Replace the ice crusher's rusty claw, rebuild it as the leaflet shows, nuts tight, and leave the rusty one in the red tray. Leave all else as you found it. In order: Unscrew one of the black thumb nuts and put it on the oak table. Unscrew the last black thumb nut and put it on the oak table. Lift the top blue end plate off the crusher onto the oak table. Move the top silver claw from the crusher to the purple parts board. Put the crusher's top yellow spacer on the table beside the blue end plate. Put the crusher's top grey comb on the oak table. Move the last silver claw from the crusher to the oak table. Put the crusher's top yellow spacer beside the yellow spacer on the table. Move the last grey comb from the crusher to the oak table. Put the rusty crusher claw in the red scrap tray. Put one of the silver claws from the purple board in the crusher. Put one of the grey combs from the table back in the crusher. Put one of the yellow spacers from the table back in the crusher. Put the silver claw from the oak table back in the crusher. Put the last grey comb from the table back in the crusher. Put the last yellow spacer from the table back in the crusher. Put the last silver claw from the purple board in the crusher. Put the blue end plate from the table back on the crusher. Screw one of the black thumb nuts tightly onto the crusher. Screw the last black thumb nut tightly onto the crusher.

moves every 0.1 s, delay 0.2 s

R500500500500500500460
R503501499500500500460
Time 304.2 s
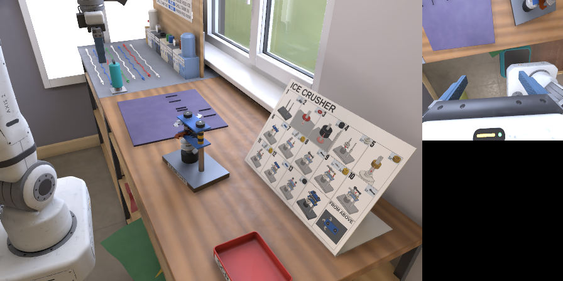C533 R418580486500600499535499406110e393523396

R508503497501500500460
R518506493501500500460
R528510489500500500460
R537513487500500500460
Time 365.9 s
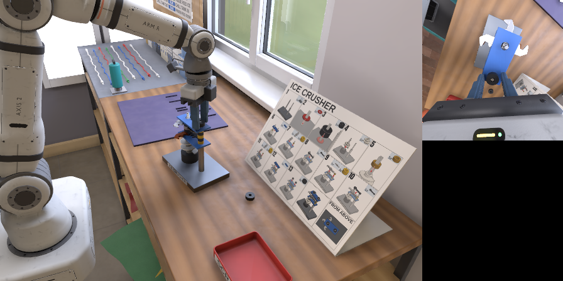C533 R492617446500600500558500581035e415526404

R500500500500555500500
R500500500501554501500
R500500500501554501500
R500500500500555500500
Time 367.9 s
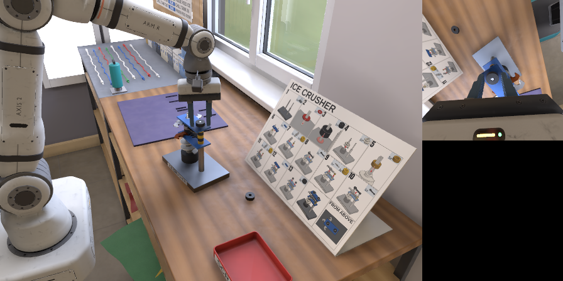C533 R492617446500600500400500502035e415526404

R500500500500550500500
R500500500500532500500
hold
hold
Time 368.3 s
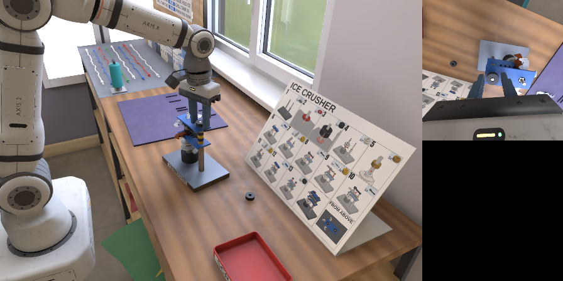C533 R492617446500600500429500570035e415526404

R500500500500500500465
hold
hold
hold
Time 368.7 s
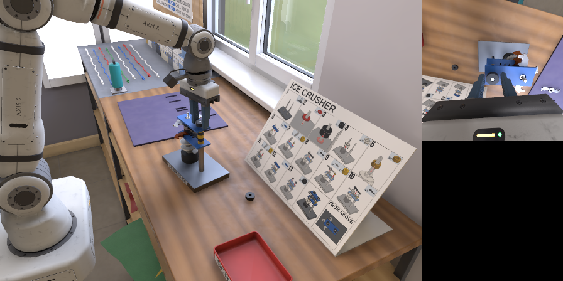C533 R492617446500600500432500573029e415526404

R500499500500496500500
R500499500500477500500
R500499500500457500500
R500499500499447500500
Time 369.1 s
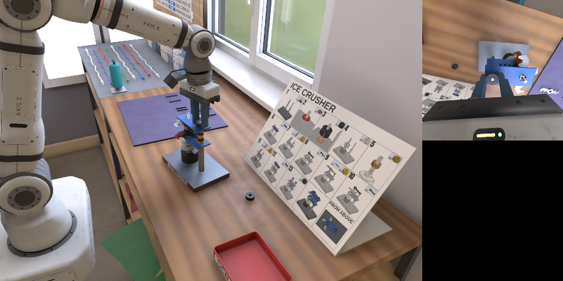C533 R492617446500600500427500569025e415526404

R500499500499445500500
R500499500499446500500
R500499500500446499500
R500499500500445499500
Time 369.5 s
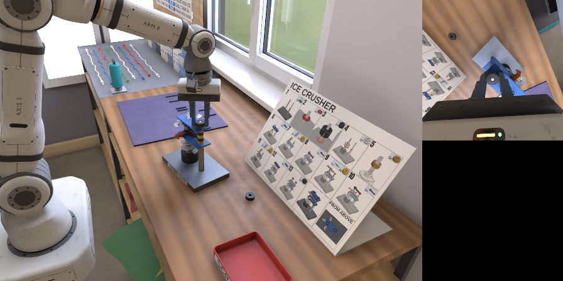C533 R492617446500600500400500497025e415526404

R500499500499445499500
R500499500499446499500
R500499500500446499500
R500499500500445500500
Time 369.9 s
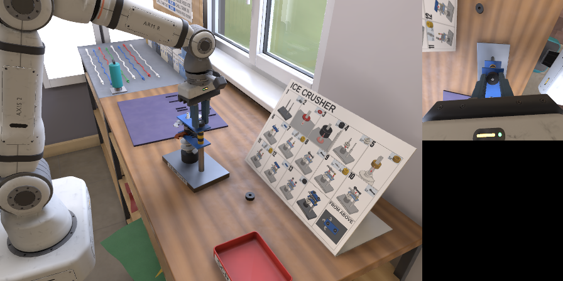C533 R492617446500600500434500425025e415526404

R500499500499445499500
R500499500500446499500
R500499500500446500500
R500499500499445500500
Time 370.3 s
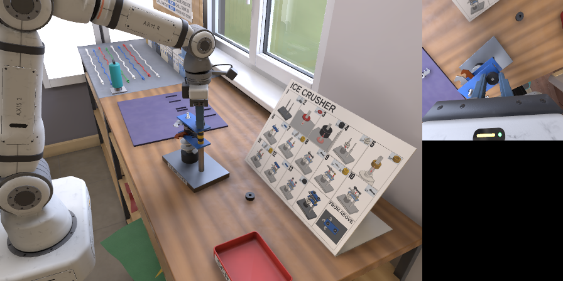C533 R492617446500600500510500401025e415526404

R500499500499445499500
R500499500499446499500
R500499500499446499500
R500499500499445499500
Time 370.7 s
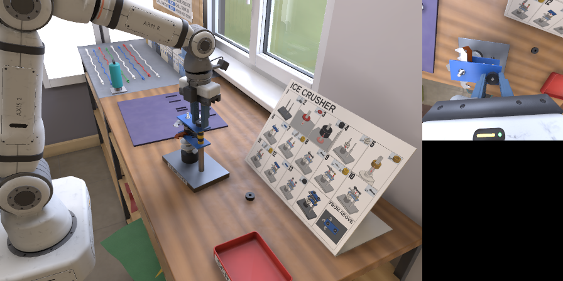C533 R492617446500600500580500440025e415526404

R500499500499445499500
R500499500499445499500
R500499500500445499500
R500499500500446499500
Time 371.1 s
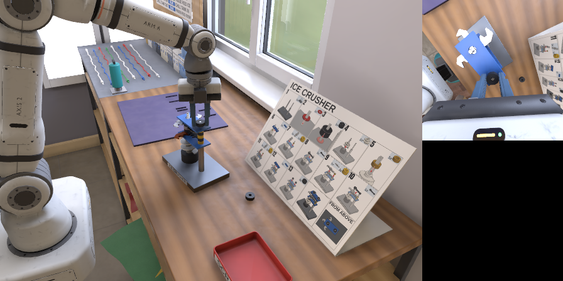C533 R492617446499600500598501518025e415526404

R500499500500446499500
R500499500500445499500
R500499500500445499500
R500499500500446499500
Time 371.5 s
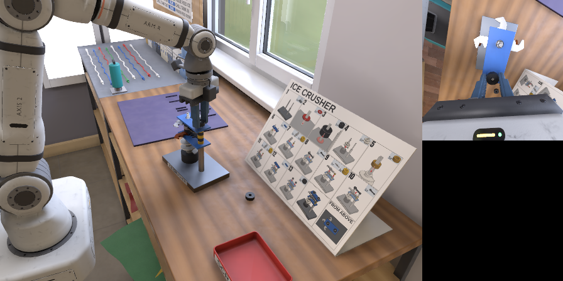C533 R492617446499600500554501584025e415526404

R500499500500450499500
R500500500500468499500
R500500500500488499500
hold
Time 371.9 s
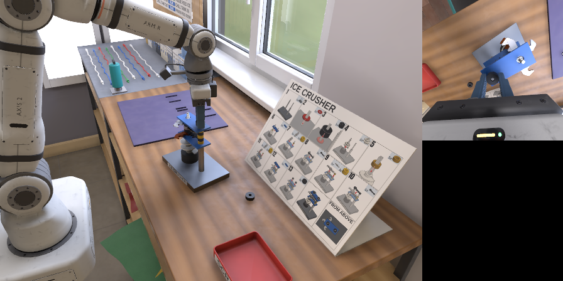C533 R492617446499600500482500598025e415526404

hold
R500500500500500500514
R500500500500500500510
hold
hold
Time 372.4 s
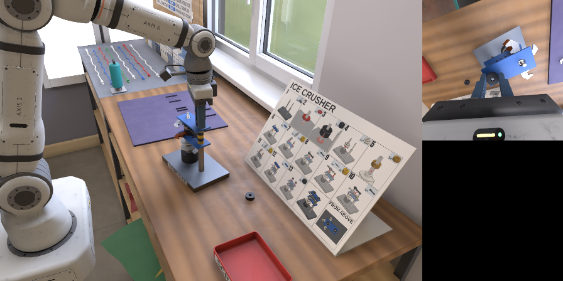C533 R492617446499600500477500597027e415526404

R500499500500504500500
R500499500500523500500
R500500500500544500500
R500500500501553500500
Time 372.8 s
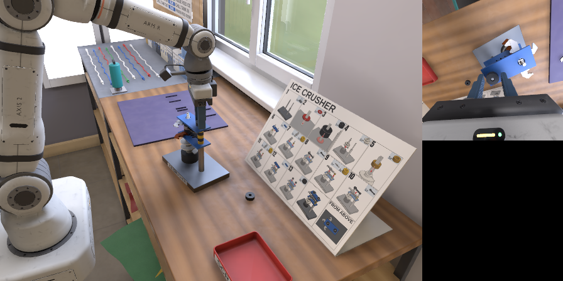C533 R493617446500600500484500599035e415526404

R500500500501554500500
R500500499500554500500
R500500500500554500500
R500500500500555500500
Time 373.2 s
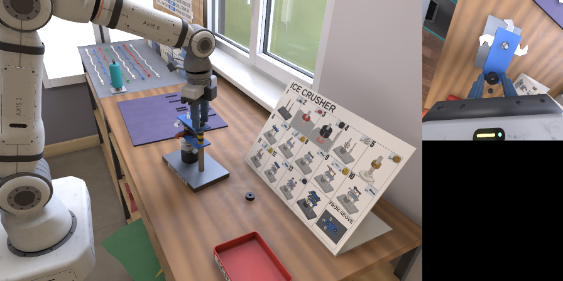C533 R493617446500600500558500581035e415526404

R499499500500555500500
R500499500501554500500
R500500500501554500500
R500500500501555501500
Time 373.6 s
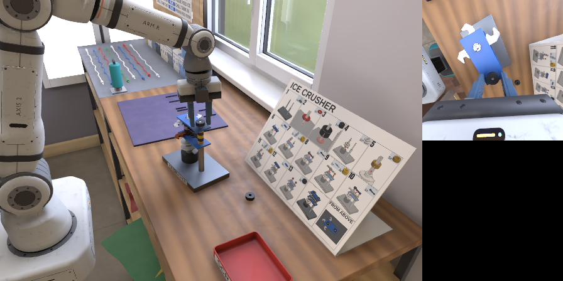C533 R492617446500600500599500513035e415526404

R500500500500555501500
R500500500500554500500
R500500500500554500500
R500500500501555500500
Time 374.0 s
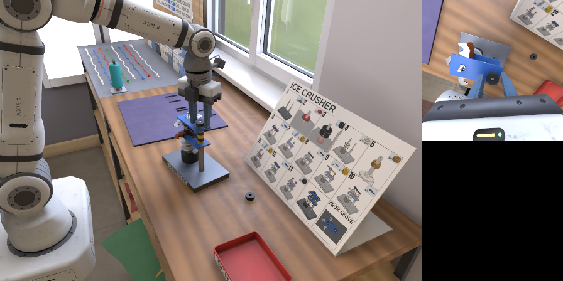C533 R493617446500600500577500436035e415526404

R500500500501555500500
R499500500501554500500
R500499500501554500500
R500499500500554501500
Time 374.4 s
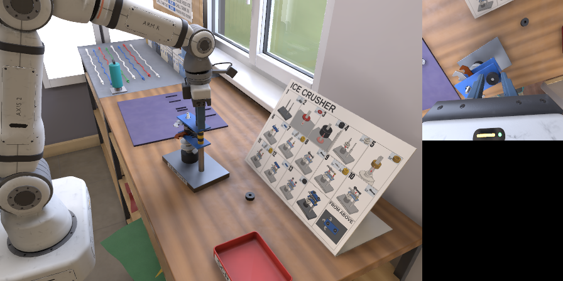C533 R492617446500600500505500400035e415526404

R500500500500554501500
R500500500501555500500
R500500500501555500500
R500500500500554500500
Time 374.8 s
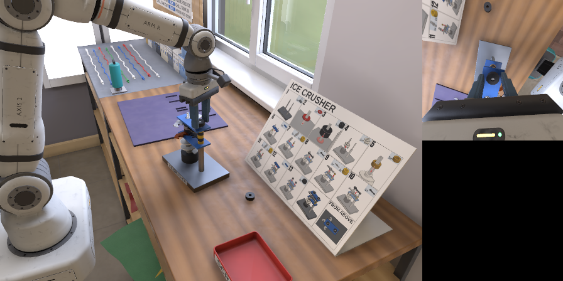C533 R492617446500600500431500428035e415526404

R500500500500554500500
R500500500501555500500
R500499499501555500500
R500500500500554500500
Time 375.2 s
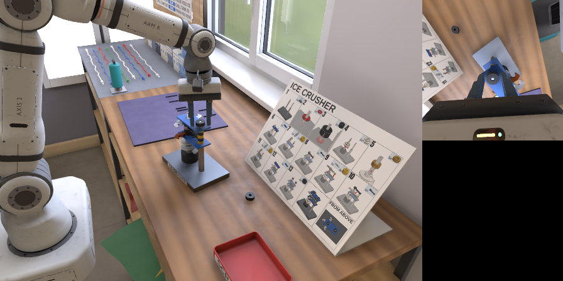C533 R492617446500600500400500502035e415526404

R500500500500550500500
R499500500500532500500
hold
hold
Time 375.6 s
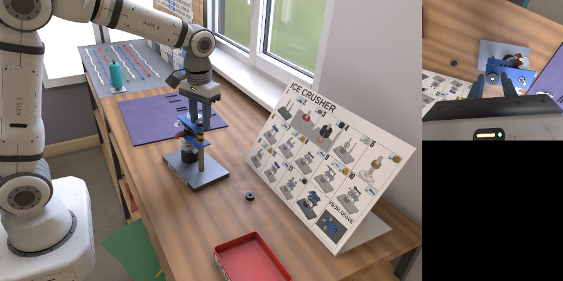C533 R493617446500600500429500570035e415526404

R500500500500500500465
hold
hold
hold
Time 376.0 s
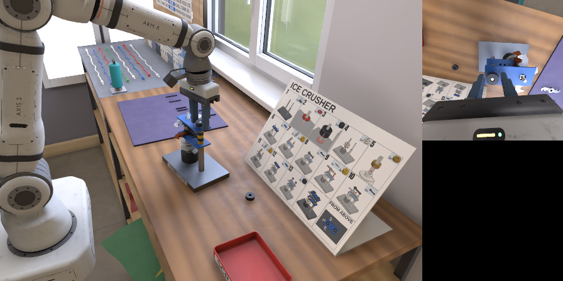C533 R492617446500600500432500573033e415526404

hold
hold
R500499500500496500500
R500499500500478500500
R500499500500459500500
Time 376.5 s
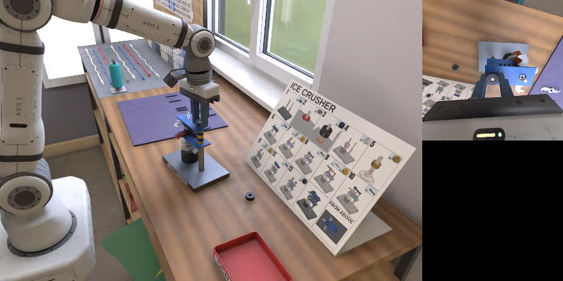C533 R492617446500600500432500573025e415526404

R500499500500450500500
R500499500500448500500
R500499500500447500500
R500499500499447500500
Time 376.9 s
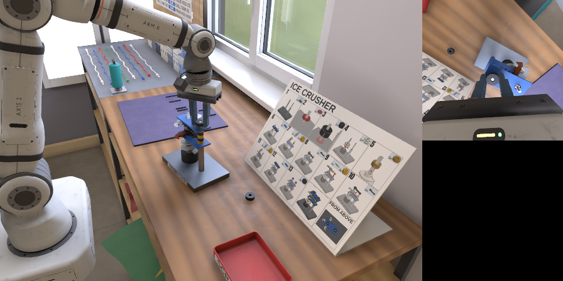C533 R492617446500600500405500530025e415526404

R500499500499448499500
R500499500500448499500
R500499500500448500500
R500499500500448499500
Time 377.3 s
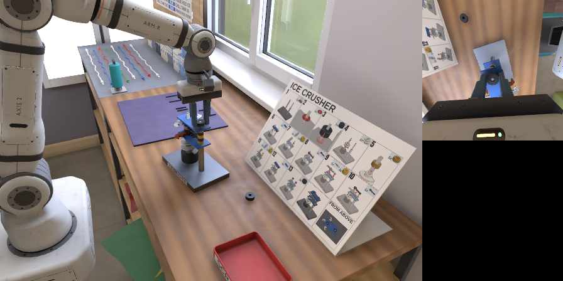C533 R492617446500600500412500453025e415526404

R500499500500447499500
R500499500499447499500
R500499500499448499500
R499499500500448500500
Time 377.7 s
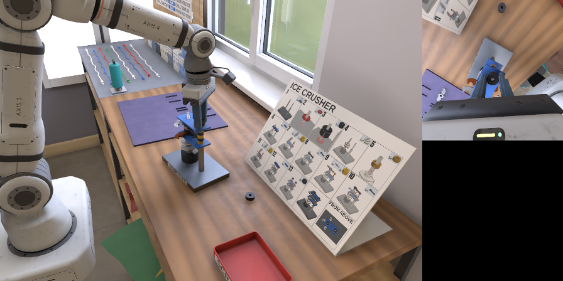C533 R493617446500600500471500404025e415526404

R499499500499448500500
R499499500499451499500
R500499500500469500500
hold
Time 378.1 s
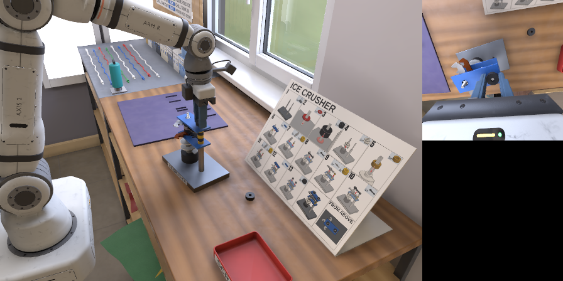C533 R493617446500600500547500412025e415526404

hold
hold
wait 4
R500499500499478499500
R500499500499456499500
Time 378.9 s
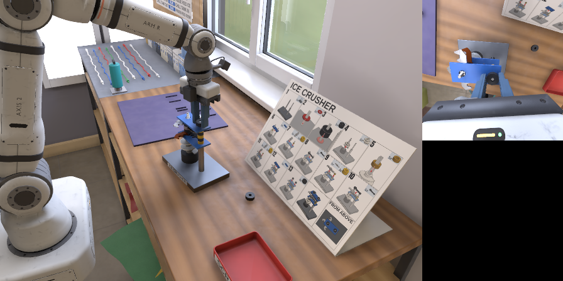C533 R493617446500600500569501428025e415526404

R500499500499448500500
R500499500499448499500
R500499499499448499500
R500499499499447499500
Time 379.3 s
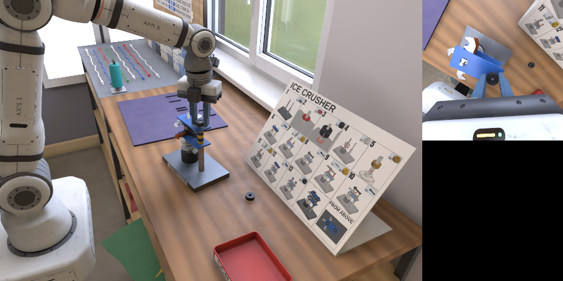C533 R492617446499600500596501472025e415526404

R500499499500447499500
R500499500500448499500
R500499500499448499500
R500499500500448499500
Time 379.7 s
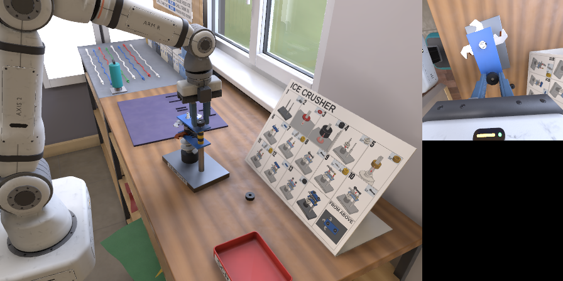C533 R492616446499600500587500549025e415526404

R500499500500447499500
R500498500500451499500
R500497500500470499500
R500496500500489500500
